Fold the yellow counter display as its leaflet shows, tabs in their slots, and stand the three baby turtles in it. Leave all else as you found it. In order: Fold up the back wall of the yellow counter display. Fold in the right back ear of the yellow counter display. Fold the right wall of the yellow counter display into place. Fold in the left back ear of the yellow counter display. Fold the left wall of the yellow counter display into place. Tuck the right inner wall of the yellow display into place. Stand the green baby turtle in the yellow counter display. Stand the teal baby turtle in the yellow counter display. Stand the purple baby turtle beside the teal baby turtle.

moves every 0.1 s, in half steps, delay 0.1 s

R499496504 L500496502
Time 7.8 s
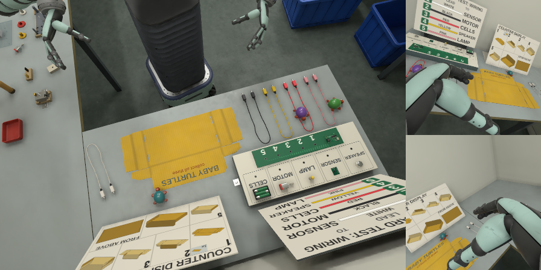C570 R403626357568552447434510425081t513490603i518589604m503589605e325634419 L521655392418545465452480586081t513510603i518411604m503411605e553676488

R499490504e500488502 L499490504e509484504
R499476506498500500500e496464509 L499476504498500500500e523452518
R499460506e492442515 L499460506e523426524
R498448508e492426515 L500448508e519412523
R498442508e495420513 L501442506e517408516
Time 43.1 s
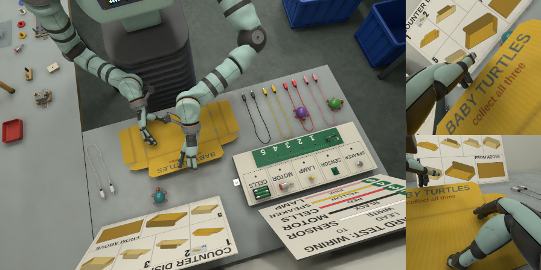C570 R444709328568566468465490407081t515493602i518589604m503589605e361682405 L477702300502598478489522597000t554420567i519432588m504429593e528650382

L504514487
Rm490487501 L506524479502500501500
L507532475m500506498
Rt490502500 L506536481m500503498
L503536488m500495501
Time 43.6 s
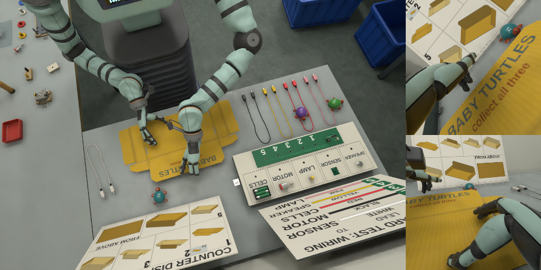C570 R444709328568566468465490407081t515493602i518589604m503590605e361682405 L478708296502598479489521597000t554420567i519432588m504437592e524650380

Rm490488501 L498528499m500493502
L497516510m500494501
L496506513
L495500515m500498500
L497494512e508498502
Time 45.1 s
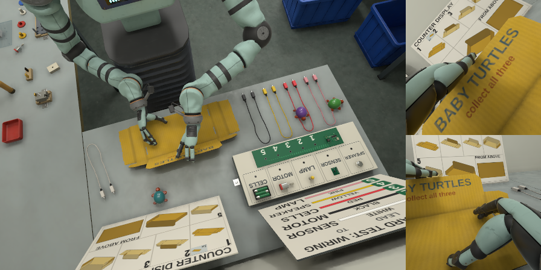C570 R444709328568566468466490407081t516493603i518589604m503589605e361681405 L476701307499593462501538593000t554420567i519431589m504429593e533652389

L488484555477518501500i500503499
L486492556479520502500i500503499
L485502558479518502500
Rt489502499 L486510554478516504500
L486516548480514505500i500502499e506518550
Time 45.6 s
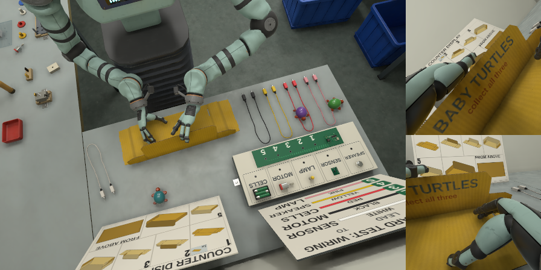C570 R444709328568566468466490407081t516494603i518589604m503590605e361682405 L472698322490583445515556582000t554420567i519433588m504429593e540656403

Rm490488502 L486520542482510503500e498520543
L489520532486504504500e491524537
L498504501498500501500
L510482467509498498500
L514476446516492496500
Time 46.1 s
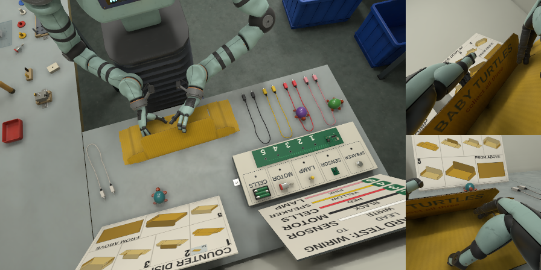C570 R444709328568566468466490407081t515494603i518589604m503590605e361682405 L470701328485577438517564575000t554420567i519434588m504429593e540661412

L515480436520484497500
Rm491487501 L516488430520480497500i501500500e484484441
L516496430518480497500i500499500e478484439
L515496434513484498500i500499500
Rt490501500 L513492441509488498500i500499500
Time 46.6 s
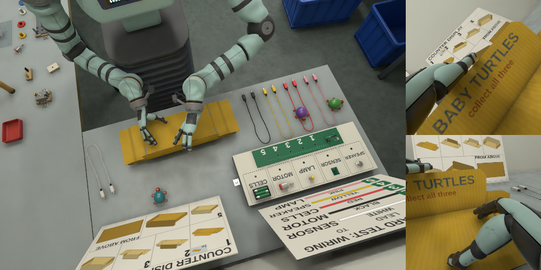C570 R444709328568566468465490407081t515494603i518589604m503590605e361682405 L475698311496586449506551586000t554420567i520434588m504429593e537656398

L509480463502494499500
L505466483498498501500
R500522500 L505470491505498510500
L506482493517496520500e514476489
L507488492522494525500e514474487
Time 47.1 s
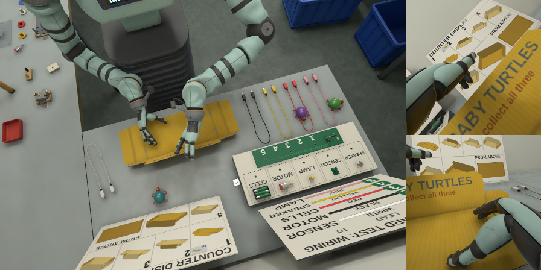C570 R444709328568566468466490407081t516494603i518589604m503589605e361682405 L477692304494589454500546589000t554420567i520433588m504429593e536652392

L507490490521494527500e512476489
L507488490521494527500e512474489
L507488490521492527500e512474487
Rm491489501 L507488490522492525500e512474487
L507488492524494526500
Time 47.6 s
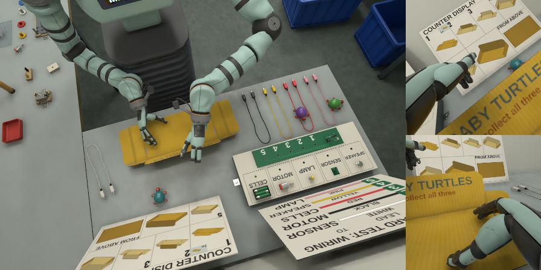C570 R444709328568566468466490407081t516494603i518589604m503589605e361681405 L478690302473592472484525596000t554420567i520433588m504429593e539645389

L507488492523494528500
L509490490522494525500
Rm491489502 L509490492522494525500
L507490492521494527500
L507490492521494527500
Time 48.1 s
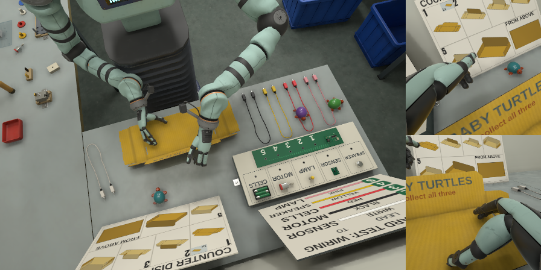C570 R444709328568566468466490407081t515494603i518589604m503589605e361682405 L480687301451587489475499597000t554420567i520433588m504429593e542638385

L507490492522494525500
L507492492522494525500
L507492490523494528500
Rm491489501 L507490490524492526500
L507490492520494525500
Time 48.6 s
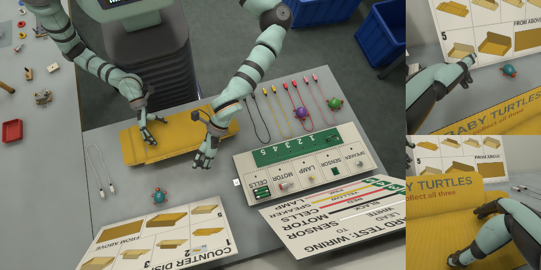C570 R444709328568566468465490407081t515494603i518589604m503589605e361682405 L481684300431572502473472592000t554420567i520433588m504429593e542633383

L504494495512496516500
hold
Rm491490501 L498500499502500501500
hold
hold
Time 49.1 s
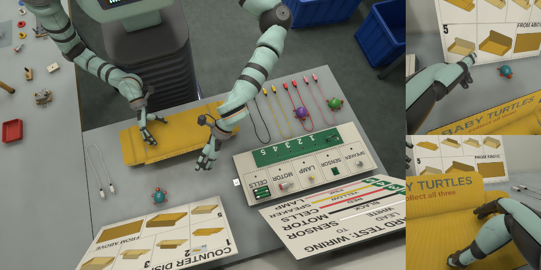C570 R444709328568566468466490407081t515494603i518589604m503589605e361682405 L481683299425565506474462589000t554420567i520433588m504429593e542633382

hold
hold
Rm491490502
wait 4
Li500499501
Lt506508505i499497506m500499501
Lt510531521i499491514m500497504
Lt496557533i499481514m500489509
Lt463574532i499483509m500487510
Lt455561518m499487507
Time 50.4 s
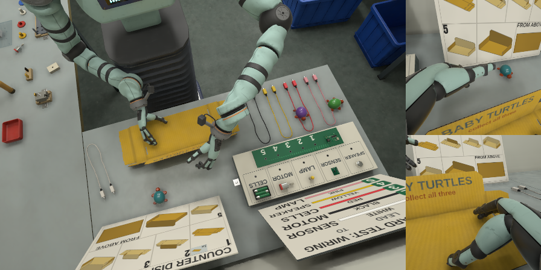C570 R444709328568566468465490407081t515494603i518589604m503590605e361682405 L481683299425565506474462589028t560459594i519416603m504421601e542633382

Lt464534505
Rm492490501 Lt484518497m500496501
Lt490508498
Lm500499500
Lt496502499
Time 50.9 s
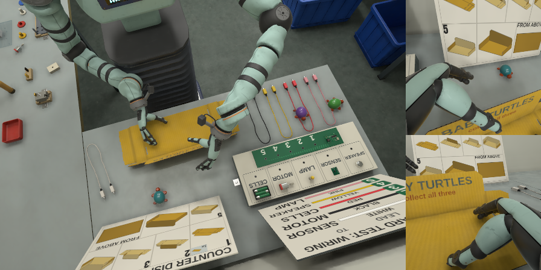C570 R444709328568566468465490407081t516494603i518589604m503589605e361682405 L481683299425565506474462589081t515509604i518411604m504411605e542633382

Rm491491501
L499508504t500491501i500505501m500505500
L495526515498500499500t500485501i500510501m500511500
L493540523496500499500t500485501i500513501m500512500
L492538521496500499500t500488500i500511500m500512500
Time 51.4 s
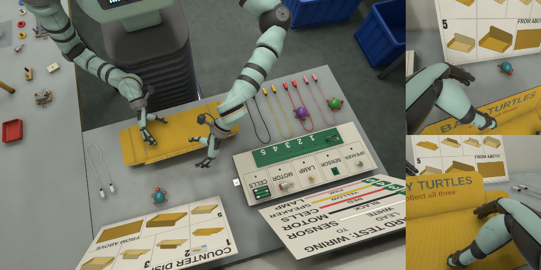C570 R444709328568566468466491407081t516494603i518589604m503590605e361682405 L481687302425566505474463589068t513499604i518419606m503418605e542634383

L493532517t500487500i500510500m500512500
Rm491491502 L496530513t500488500i500510500m500512500
L496520507t500494500i500511500m500512500
L498510501t500496500i500504500m500505500
Lt500501500i500502500m500502500
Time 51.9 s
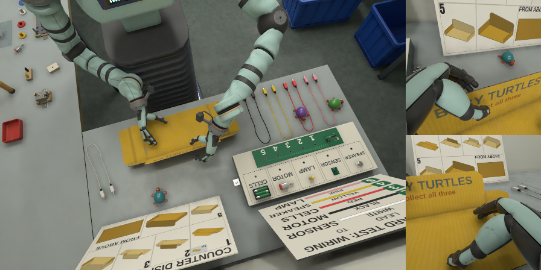C570 R444709328568566468465491407081t516494603i518589604m503590605e361682405 L480694306425566504474465590035t513484605i518436606m503436605e542639387

Lt500492499i500506499m500502499
L501498498t500499500i500503500m500502500
Lt500494499i500505499m500503500
Rt489501499 Lt500501500i500501500m500501500
Lt500497500i500505500m500505500
R500516500 L499496498
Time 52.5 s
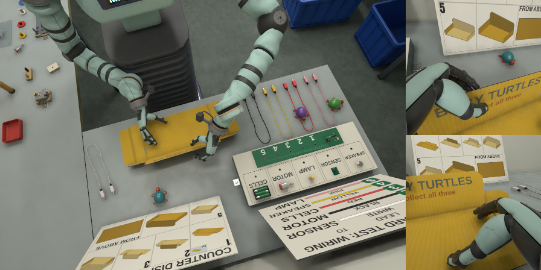C570 R444709328568566468465490407081t515494603i518589604m503590605e361682405 L480695306425566504474465590026t513479604i518441605m504439605e542639387

R500506500 Lt500497500i500505500m500505500
R498490499t490501499m492490501 L501494498t500497500i500505500m500505500e503490497
R498470501 L498492499t500497500i500505500m500505500
R497464503t497500500 Lt500497500i500505500m500505500
R497476503t505496501m504504500 Lt500497500i500505500m500505500
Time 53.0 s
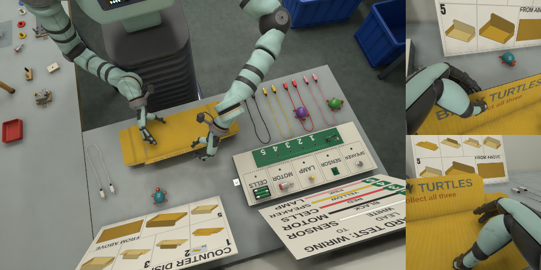C570 R444706328568567469465492407078t506495602i518589604m496582606e361682406 L480694305425566504474464590016t513476604i518448605m504447605e543638387

Rt507495501m507508499 L499496504t500496500i500505500m500505500
Li500506500m500505500
Rt503498500m504504499 Lt499496500i500506500m500505500
Lt499496500m500505500
Rm501501500 Lt500496500m500504500
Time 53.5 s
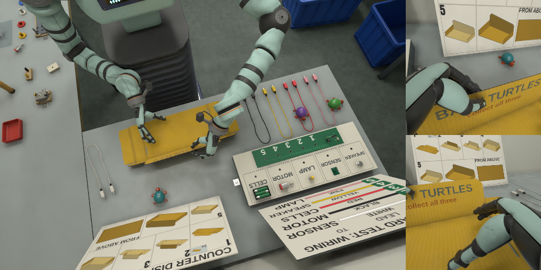C570 R444704328568567469465493407081t512490603i518589604m502589605e361682406 L480693305425566504474465590003t513471604i518456606m504454605e543638387

L497498503t501495499i499506498m500502499
R498500499 Lt502479491i498515493m500506496
L499498504t505466480i497524486m501510493
R499498502 Lt506462475i496528482m501512492
Lt506464476m502511493
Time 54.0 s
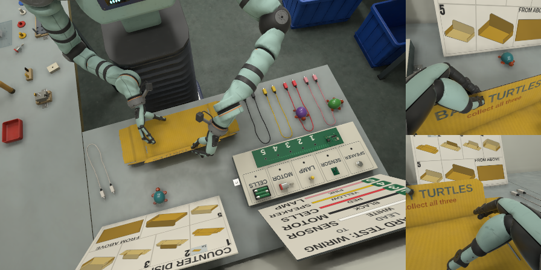C570 R444704328568567469465493407081t513489603i518589604m503590605e361682405 L480694306425566504474464590000t513468604i517459605m503459604e543638387

Lt506463476m502512493
Lt506464476 B492500500
B477500499
B465500498
B462500498
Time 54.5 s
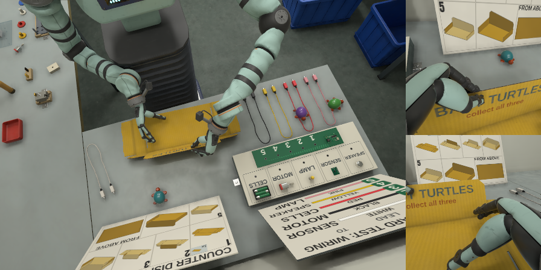C570 R444705329568567470465493407081t513489603i518589604m503590605e360682410 L479694307425566505474464589000t513467604i518459605m504459604e542638391

B468500498
B481500499
hold
hold
hold
